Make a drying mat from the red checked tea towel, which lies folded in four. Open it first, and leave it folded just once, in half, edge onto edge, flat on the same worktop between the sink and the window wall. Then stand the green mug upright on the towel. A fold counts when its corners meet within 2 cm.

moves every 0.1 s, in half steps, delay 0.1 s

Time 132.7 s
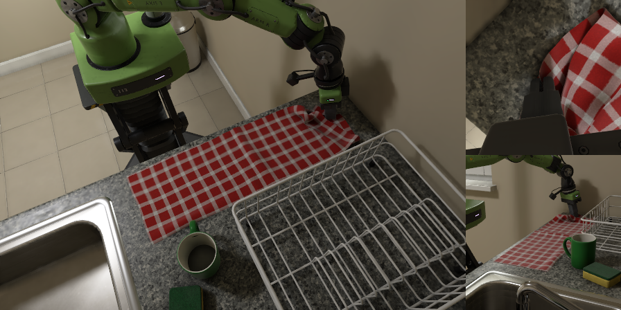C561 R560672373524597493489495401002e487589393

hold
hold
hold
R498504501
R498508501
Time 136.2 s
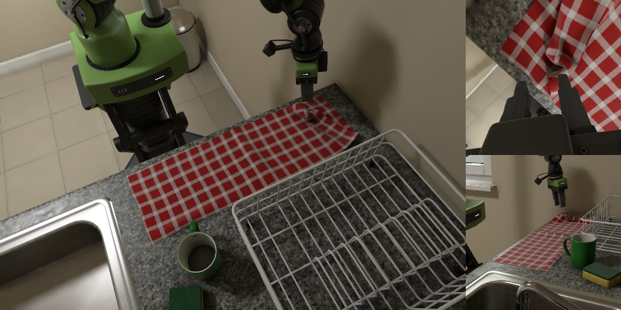C561 R542656380517598497484500401035e478562393

R496498501500508500500
R496498501499518498504
R494500502497526499500
R492500502497532499506
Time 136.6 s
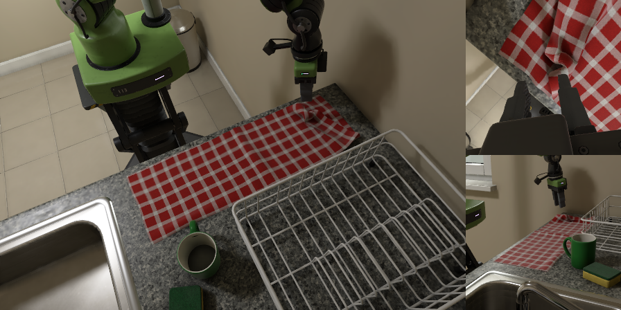C561 R542656380517598496475500403035e478562394

R493502504499536498500
R493502504499536498503
R492502502497536499500
R492500502497536499500
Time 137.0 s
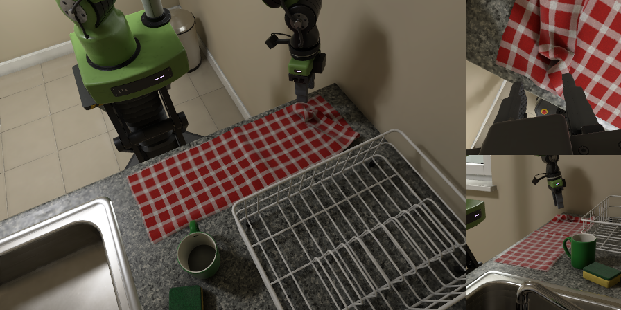C561 R541657381517598491454500411044e478562395

R492500502497536499500
R493502504497536499505
R493502504499534498500
R491500505499534498500
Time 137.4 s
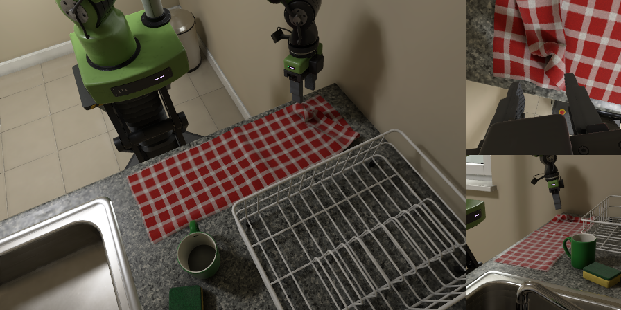C561 R540658381514598485431499428049e479563397

R490500503497536497500
R492502502497536497505
R493502504497534499500
R493500504497534499500
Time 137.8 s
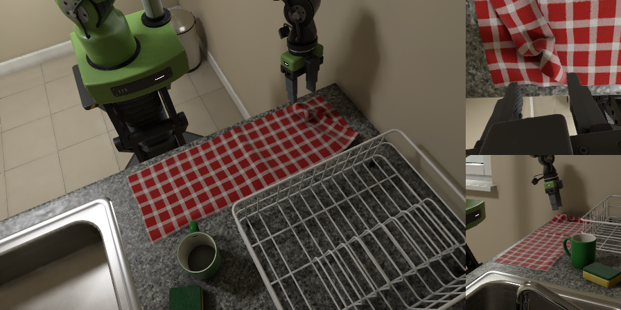C561 R539658382511597480414500448054e480564399

R490500503499534498500
R490500503499532498503
R494500502499522498500
R497500503500514500500
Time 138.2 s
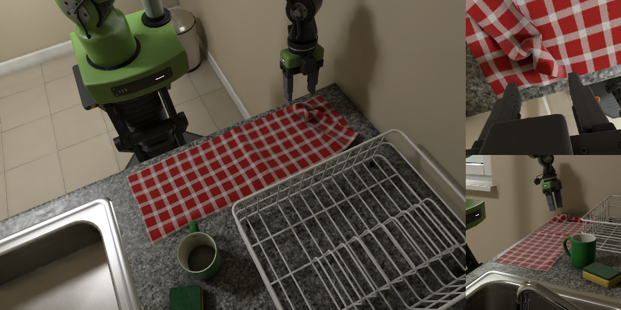C561 R537659382506597477403500474057e482566401

hold
hold
R496496501
hold
hold
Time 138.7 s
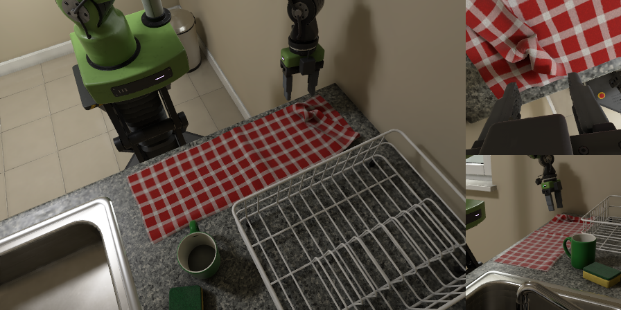C561 R537659382505597477402500478057e482567401

hold
R496508489502500499494
R497520476504500501492
R499528475504500501500
R498530482
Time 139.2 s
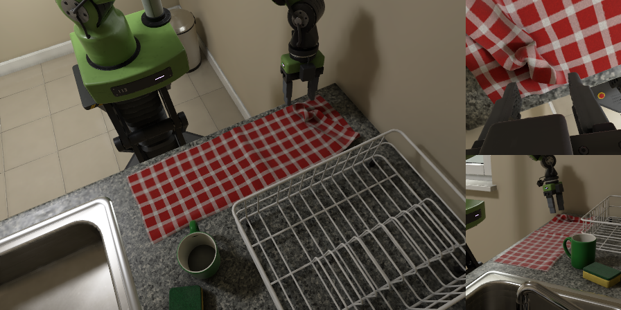C561 R537664378504598479402500478057e483570398

R499526490
R498522494500500500500
R499510496
R497502499
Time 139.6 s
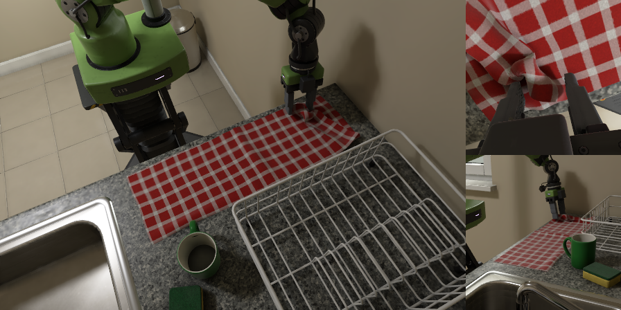C561 R538669377504598480402500478049e484574397

hold
R496496501500500500460
R496496501500500500460
R498496501499500498460
R498498501499500498460
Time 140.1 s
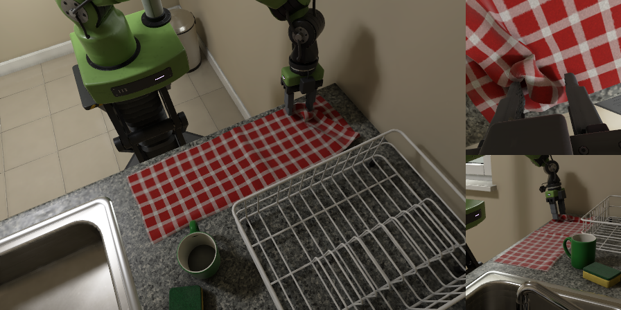C561 R538669377504598480402500478043e484574397

R496498501500500500490
R496498501500500500493
hold
hold
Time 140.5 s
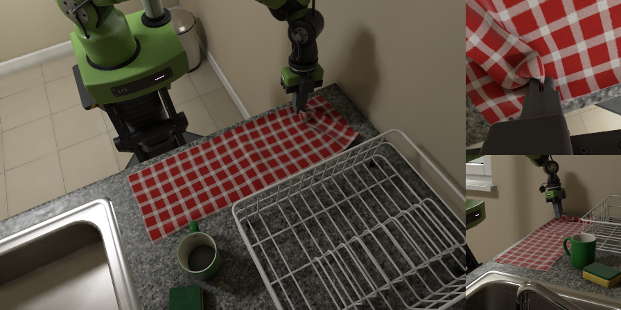C561 R538669377505598479402500478014e484574397

R498496501500500500481
hold
hold
hold
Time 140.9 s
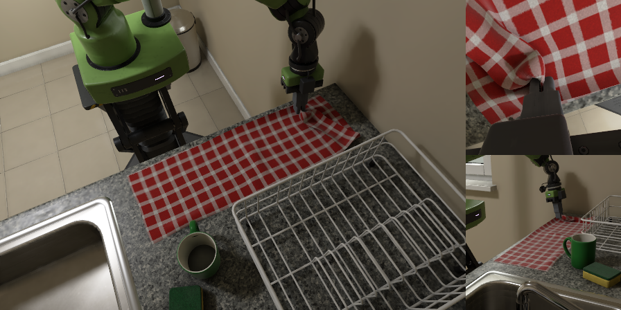C561 R538669376505598479402500478003e484574397

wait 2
R496496501502500499500
R497494503505496494500
R499490504507492489500
R500484506512486484500
R500478508514482479500
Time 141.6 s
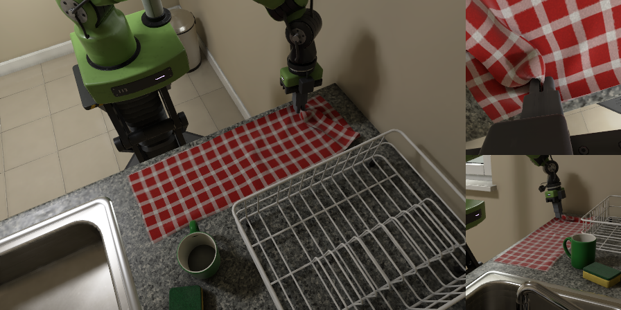C561 R538668377510598484404506474003e481569392

R499480509516482476500
R500484513518482476500
R500488515518482476500
R503488516516482476500
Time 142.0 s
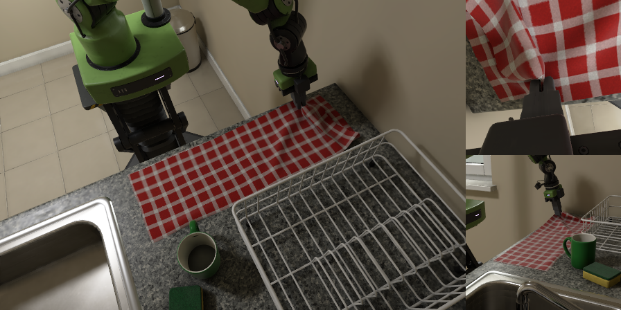C561 R539664379529596498411526463003e474563381

R500490515516482478500
R500492515515484481500
R499494511510488484500
R499494509507494489500
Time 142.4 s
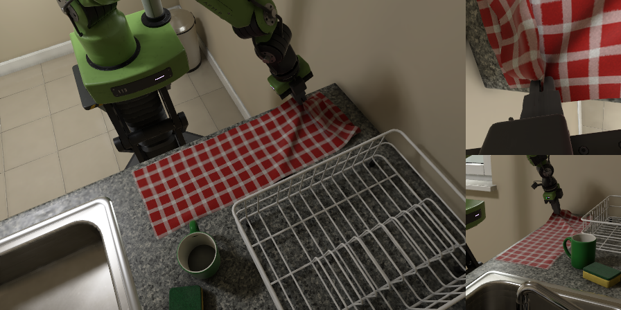C561 R539663382541591511420541457003e470563375

hold
hold
R498498501500498500500
hold
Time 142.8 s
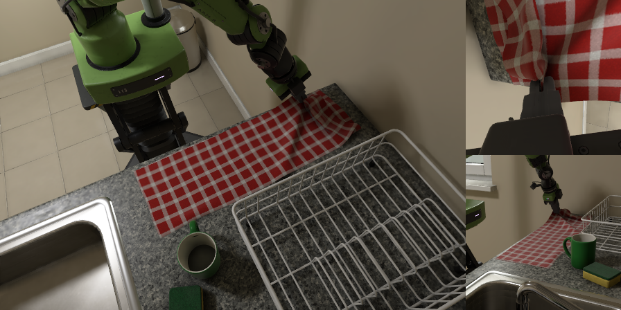C561 R539663383545588515423546456003e468563373

hold
hold
hold
R495512506500500506500
R493526511498500513500
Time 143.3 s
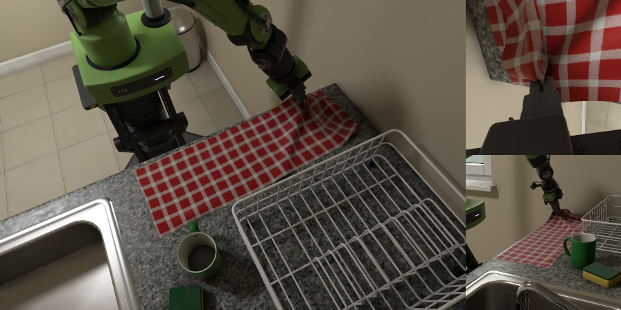C561 R539663383544589515423546456003e468563373

R495530512496500520500
R495526512493498525500
R494520508489500531500
R494516506485500534500
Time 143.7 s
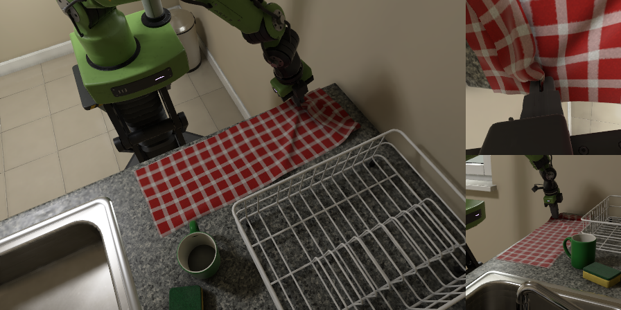C561 R539670385528595512417531454003e474568377

R494514506485500534500
R493512504487500531500
R491512505491500524500
R491512505493500517500
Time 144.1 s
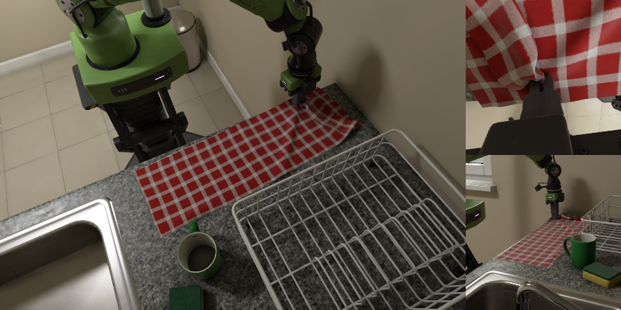C561 R539672386506600502412506452003e482574389

R492512502497500511500
R492512502
hold
hold
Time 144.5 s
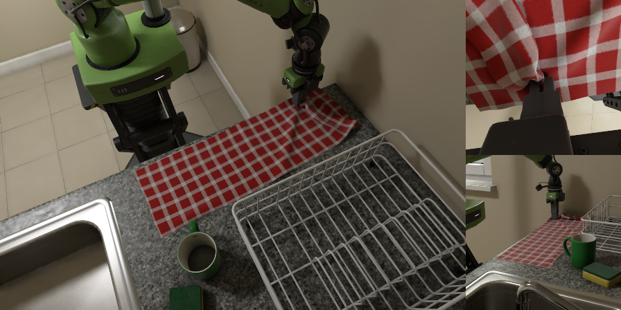C561 R538672386501600499412501452003e484577394

R495510504501500502510
R497506505
R502504508503500501523
R507504508
R511496507500500500522
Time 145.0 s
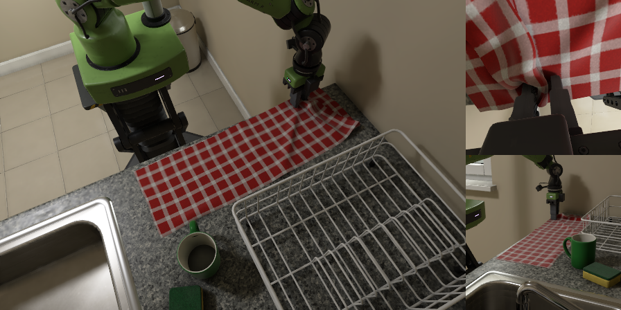C561 R540673387500600500412500452026e485579395

R511494507
R511496509500500500514
R511498509
R511498507499500498511
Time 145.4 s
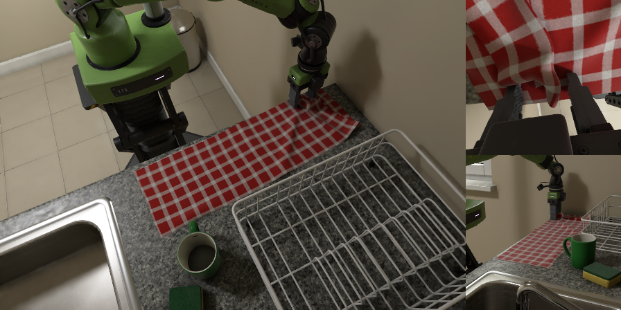C561 R542672389500600500412500452054e486582396

R509496508
R506498506
R501502504
R498502501
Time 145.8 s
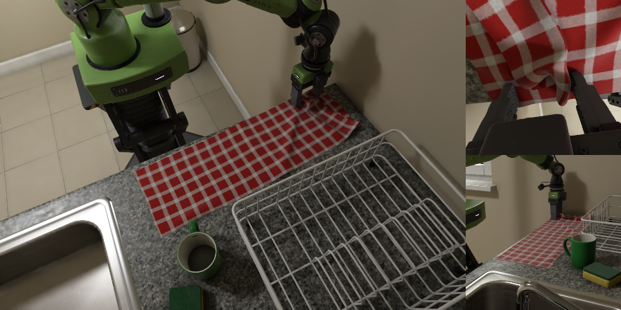C561 R545673390500600500412500452065e487584398

hold
R496498501
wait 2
R498480501
R497460499500500500494
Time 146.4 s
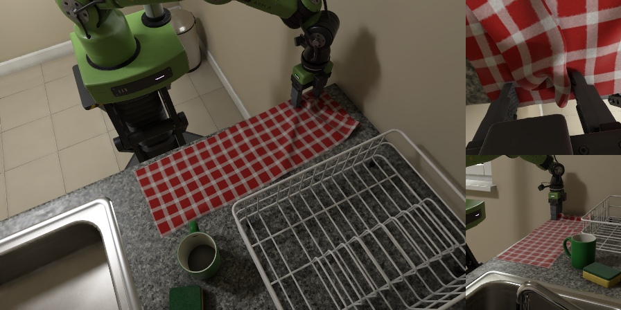C561 R545673390500600500412500452065e487585398

R495438489500500500496
R493424477500500500488
R493428464
R493444456500500500486
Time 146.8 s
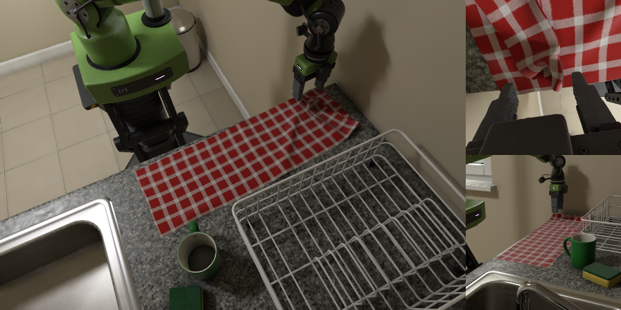C561 R544659386500600500412500452065e485576397

R493464464
R493476479
R496486493
hold
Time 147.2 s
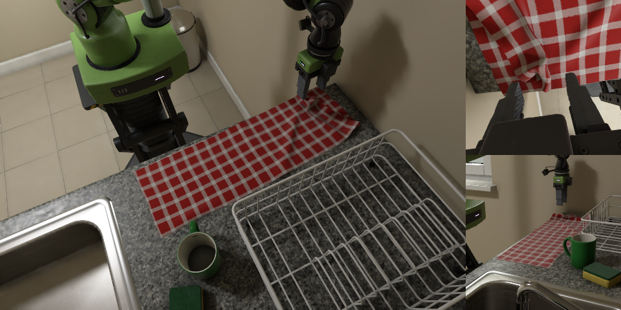C561 R544652379500600500412500452051e483574395

hold
hold
hold
R495504506501492502497
R491512511503486501500
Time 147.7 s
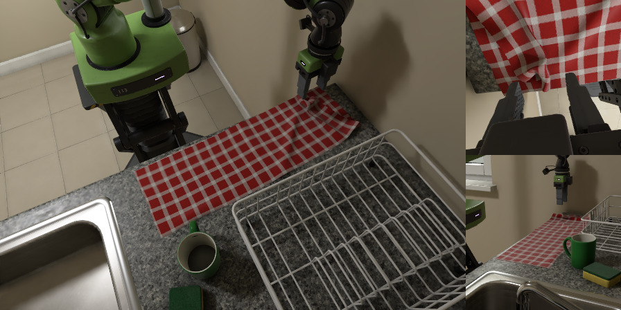C561 R544652379500600500412500452051e484574395

R488520516505478503500
R487524519505472503500
R486528521503470503500
R484528524503470503500
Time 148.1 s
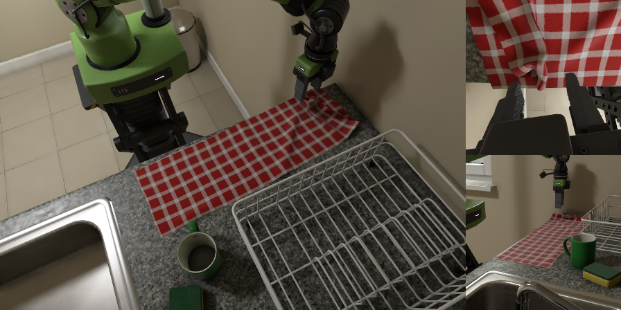C561 R542659383497600503425500434048e484575395

R487526519505474503491
R491526511503480503500
R494530506503490501500
R495534506
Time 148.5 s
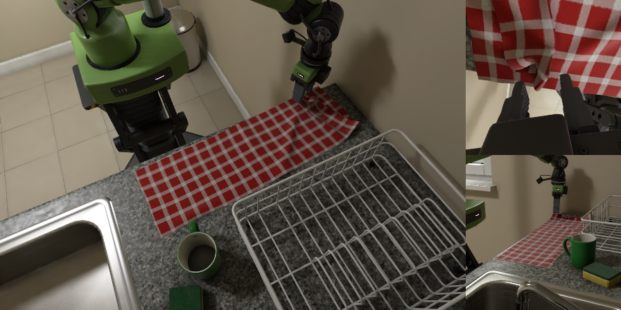C561 R540664386494600504435500424039e485578395

R495532504
R496522501
R496510501
hold
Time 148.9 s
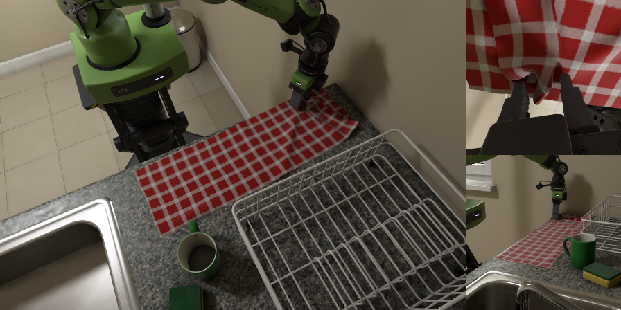C561 R540671387494600505435500424039e486582395

hold
hold
R498498501
R498502501
R496506501
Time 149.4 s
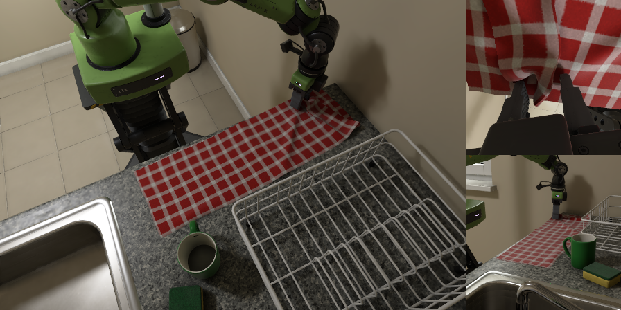C561 R540671387495600505435500424039e486582395

R496506501
R496506501
R498506501
R496506501
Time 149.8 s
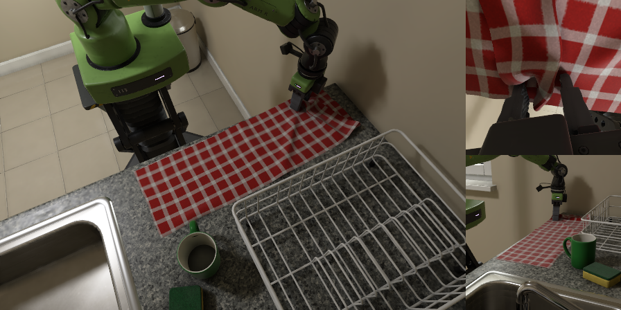C561 R540673387495600505435500424039e486583395

R496496501
hold
hold
hold
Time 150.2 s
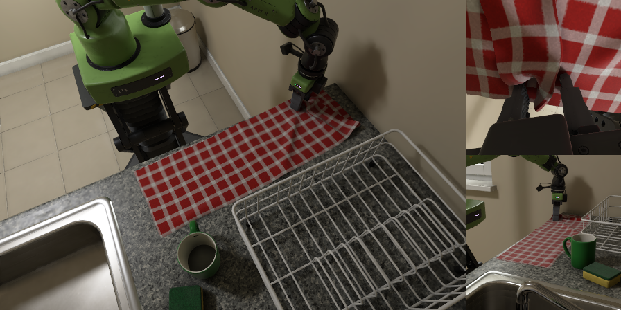C561 R540673387495600505435500424039e486583395

hold
R496498501
hold
R496500501
R497502503500498500510
R500502506
R503500510500500500521
R505500511
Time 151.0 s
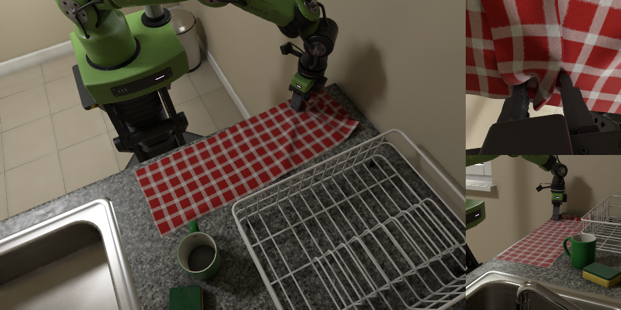C561 R540673387495600505436500424045e487584395

R505502511500500500518
R505500511
R504500511500500500511
R505502511
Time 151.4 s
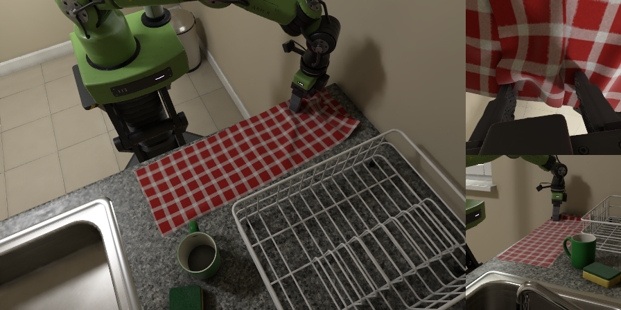C561 R542673389495600505435500424070e487585396

R504502511500500500510
R504500511
R503502510
R502502506
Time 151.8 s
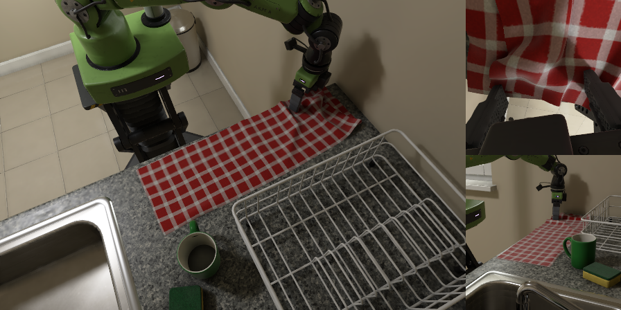C561 R543673391495600505435501424091e488587398

hold
hold
R497476503
R494450500500500500497
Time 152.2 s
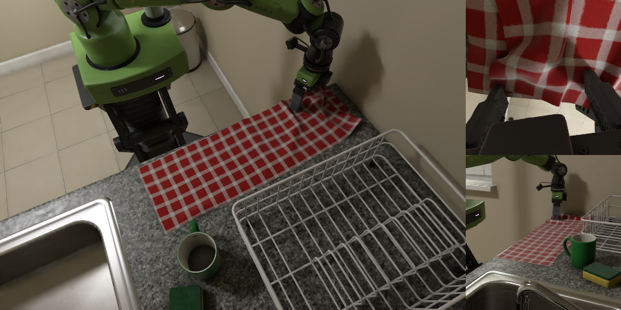C561 R544673391495600505435501424091e488588398

R480432481497502499500
R458430461497506499494
R442444441497510497500
R432464429496512495496
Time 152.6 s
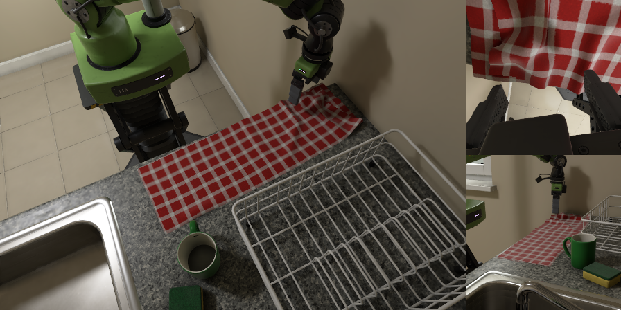C561 R539660386496600503433500426085e482570393

R426476424494512495500
R422482426495512497497
R421486428497510499500
R419492429499510498497
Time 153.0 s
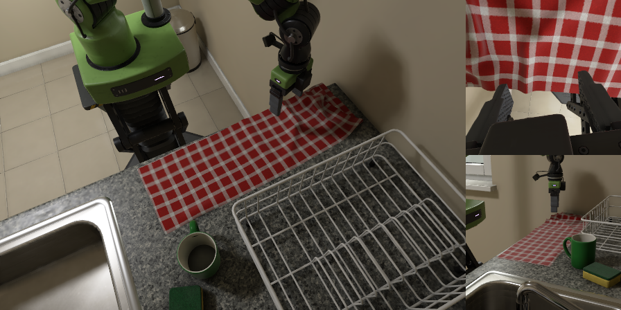C561 R523655369500600500427500432078e471557384

R419496429500510500500
R417500429500510500500
R418502433500508500500
R416502432501508502495
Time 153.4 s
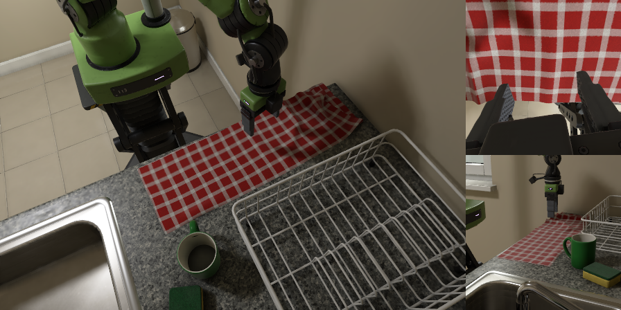C561 R506655353501600500422501438075e461552375

R416502432501510502500
R416504432500510500497
R416504432498510501500
R416502432500508500497
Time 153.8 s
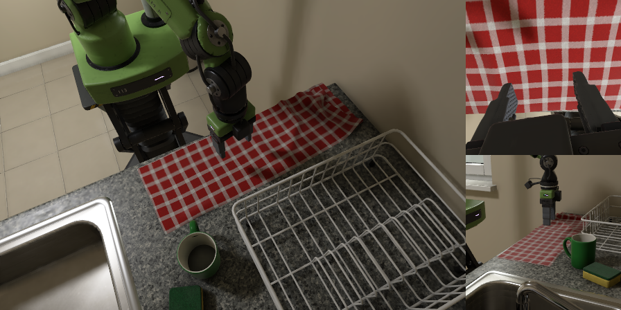C561 R490656340500600500418500443067e455551369

R416502432500508500500
R416504432500510500500
R418504431500510500500
R421506435500510500496
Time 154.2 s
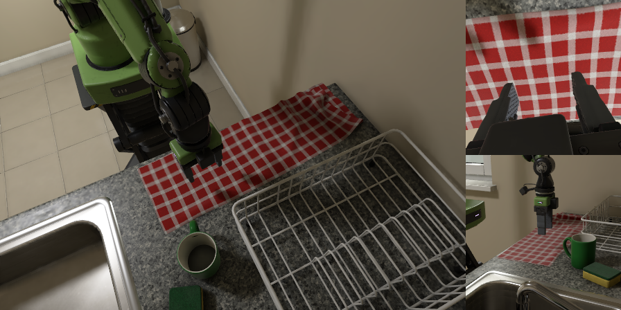C561 R473658325500600500414500448064e446551361

R435516447
R453528462498504501500
R469540480498504501500
R482546491
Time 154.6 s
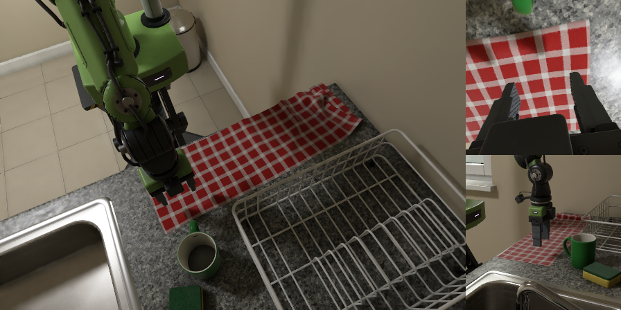C561 R458663312500600500412500453060e440557352

R492542496
R496532499
R496516501
hold
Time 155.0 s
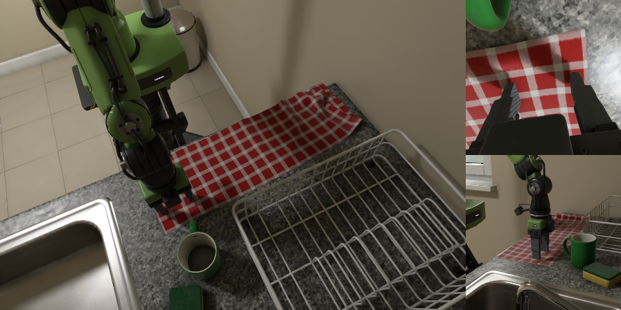C561 R457672311500600500411500454060e440562349

hold
hold
R498498501
R498502501
R498506501
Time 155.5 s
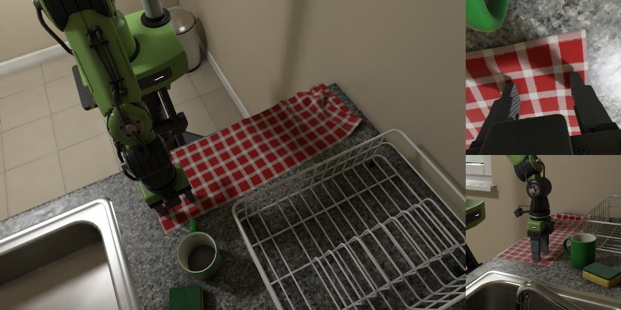C561 R456672311500600500411500454060e440563349

R498508501
R498506501
R499506503
R498498501
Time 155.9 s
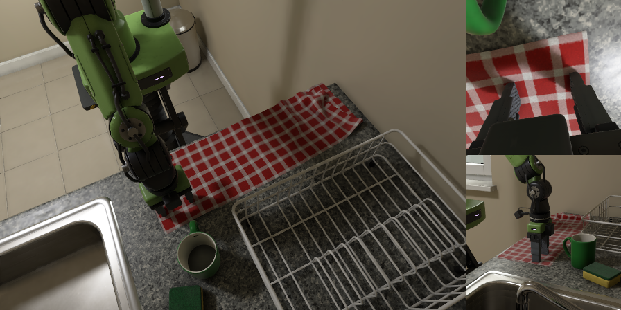C561 R456673311500600500411500454060e441563349

hold
hold
R499498503
hold
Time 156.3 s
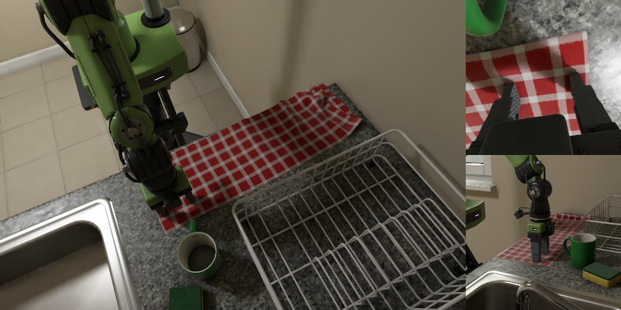C561 R456673311500600500411499454060e441563349

hold
R493500498
R485502492
R476502484500504500500
R466502479502506499500
